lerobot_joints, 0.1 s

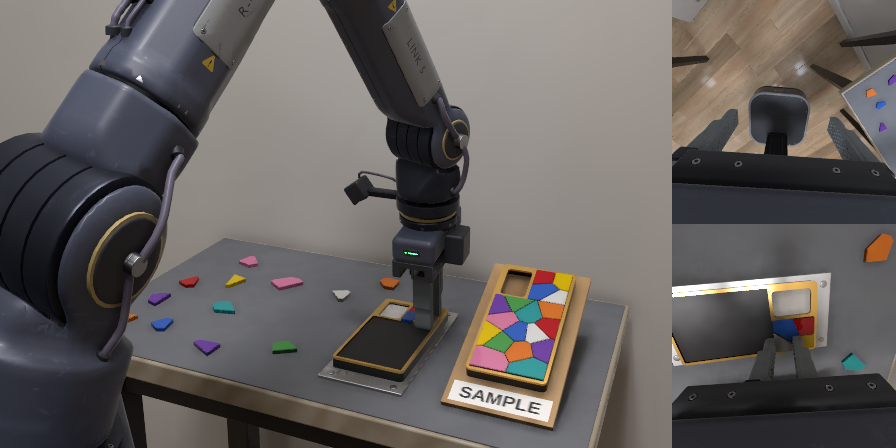R joints 49 26 -18 100 3 30 -112, 257 -600 30, 8 -9 -99, 69 -71 12, 21. L joints -38 35 -5 82 -14 75 39, 446 -7 251, 0 0 -100, 0 -100 0, 110. Torso joints 506. Base. Camera -485 -191 437, 88 -35 -33, -37 -93 0
{"right_j1.pos": 49.5, "right_j2.pos": 25.7, "right_j3.pos": -18.2, "right_j4.pos": 100.3, "right_j5.pos": 3.2, "right_j6.pos": 30.3, "right_j7.pos": -111.6, "right_grip.pos": 19, "left_j1.pos": -38.5, "left_j2.pos": 34.8, "left_j3.pos": -5.1, "left_j4.pos": 82.5, "left_j5.pos": -14.1, "left_j6.pos": 74.8, "left_j7.pos": 39.1, "left_grip.pos": 100, "t1.pos": 505.5, "forward.pos": 0.0, "left.pos": 0.0, "turn_left.pos": 0.0}

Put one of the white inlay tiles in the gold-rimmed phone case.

{"right_j1.pos": 49.4, "right_j2.pos": 25.7, "right_j3.pos": -18.3, "right_j4.pos": 100.1, "right_j5.pos": 3.1, "right_j6.pos": 30.4, "right_j7.pos": -111.5, "right_grip.pos": 33, "left_j1.pos": -38.5, "left_j2.pos": 34.8, "left_j3.pos": -5.1, "left_j4.pos": 82.5, "left_j5.pos": -14.1, "left_j6.pos": 74.8, "left_j7.pos": 39.1, "left_grip.pos": 100, "t1.pos": 505.5, "forward.pos": 0.0, "left.pos": 0.0, "turn_left.pos": 0.0}
